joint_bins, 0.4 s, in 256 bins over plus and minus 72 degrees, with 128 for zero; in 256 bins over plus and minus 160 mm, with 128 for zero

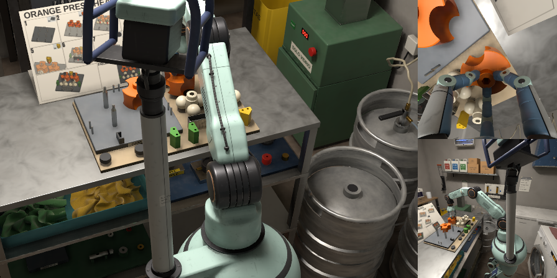R joints 10 41 64 2 67 55, 609 -104 101, 0 0 -100, 42 -91 0, 24, tips 0 -23 146, 16 10 147, -17 9 146. Torso joints 279. Base. Camera -1016 544 1444, 66 -31 -69, -39 -92 4

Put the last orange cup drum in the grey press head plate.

122 120 124 127 140 140 16 128 131 126 125 127 126 131 127 126 128 128 128 128
